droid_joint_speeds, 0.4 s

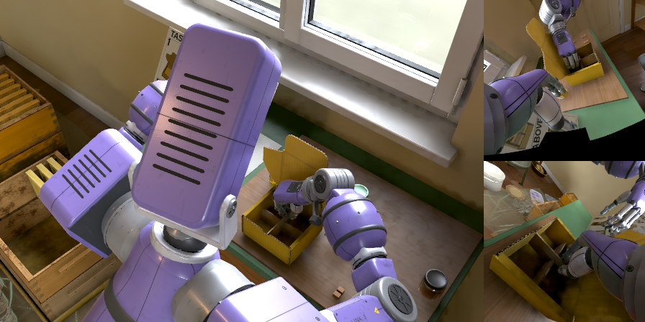R joints 85 12 -70 84 76 -65 -50, 474 120 61, 17 4 -98, -29 96 -1, 0, tips 15 41 125, 21 55 125, 4 52 125, -12 50 121. L joints 48 49 5 97 83 -99 -52, 458 341 143, 0 0 -100, -41 91 0, 73, tips 15 -3 124, 21 -90 125, 4 -91 125, -12 -91 122. Torso joints 413. Base. Camera -141 -379 1071, 47 51 -72, 74 -67 0

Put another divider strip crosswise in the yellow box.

[-0.01, -0.02, -0.01, -0.05, 0.00, 0.02, -0.04, 1.00, 0.000, 0.000, 0.000, 0.000, 0.000, 0.000, 0.000, 0.000, 0.000, 0.000, 0.000, 0.000, 0.00, 0.00, 0.00, 0.00, 0.00, 0.00, 0.00, 0.24, 0.000, 0.000, 0.000, 0.000, 0.000, 0.000, 0.000, 0.000, 0.000, 0.000, 0.000, 0.000, 0.000, 0.000, 0.000, 0.000]
